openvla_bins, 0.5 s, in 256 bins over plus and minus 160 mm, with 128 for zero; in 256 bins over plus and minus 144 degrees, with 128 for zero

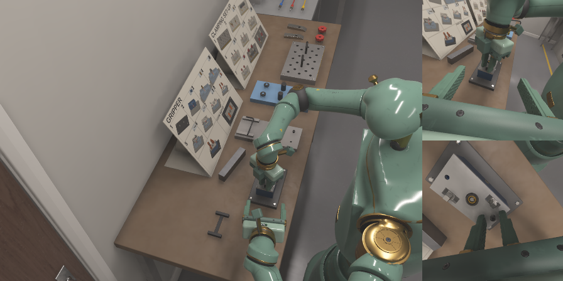R 185 150 1358, 7 65 75, 62 56 -55, 23. L 159 195 1169, 17 -49 85, 99 8 -15, 90. Base. Camera 1219, -7 -65 -76

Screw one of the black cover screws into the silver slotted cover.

128 121 119 126 109 106 32 128 128 128 128 128 128 208 128 128 128
